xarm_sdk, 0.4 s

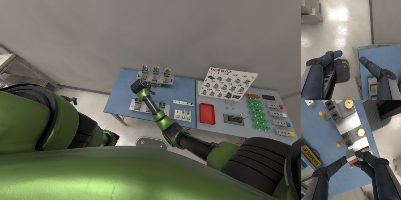R 480 122 225, 0 -1 -100, -94 35 0, 13, tips 0 -15 144, 12 18 146, -12 11 145. L 238 570 336, 11 23 -97, 98 -19 7, 41, tips 0 30 145, 12 -29 146, -12 -29 147. Base. Camera 94 14 962, 43 8 -90, 19 -98 0
right.set_servo_cartesian([479.7, 121.6, 224.5, -179.9, -0.5, -110.6])
right.set_gripper_position(84)
right.move_thumb(0.0, -15.1, 144.1)
right.move_index(11.5, 17.7, 146.5)
right.move_middle(-11.5, 11.4, 144.6)
left.set_servo_cartesian([237.6, 570.2, 336.5, 176.0, -14.5, 79.8])
left.set_gripper_position(278)
left.move_thumb(0.0, 29.8, 145.1)
left.move_index(11.5, -28.6, 146.5)
left.move_middle(-11.5, -28.6, 146.6)
base.move(0.0, 0.0, 0.0)

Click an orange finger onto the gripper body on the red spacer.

right.set_servo_cartesian([480.8, 189.4, 189.3, -179.8, 0.1, -110.6])
right.set_gripper_position(0)
right.move_thumb(0.0, -10.3, 141.9)
right.move_index(11.5, 9.8, 144.3)
right.move_middle(-11.5, 11.4, 144.7)
left.set_servo_cartesian([237.5, 570.1, 336.4, 176.0, -14.5, 79.8])
left.set_gripper_position(280)
left.move_thumb(0.0, 29.8, 145.2)
left.move_index(11.5, -28.2, 146.4)
left.move_middle(-11.5, -28.5, 146.7)
base.move(0.2, 0.0, 0.0)
